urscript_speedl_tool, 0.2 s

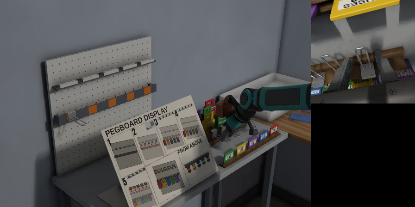R 292 803 1519, -34 87 35, -72 0 -70, 44. Camera 1672, 0 40 92, 100 0 0

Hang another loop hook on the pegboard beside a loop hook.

speedl(in_tool([-0.001, -0.001, 0.037, 0.00, 0.00, 0.00]), a=5)
rq_move(153)
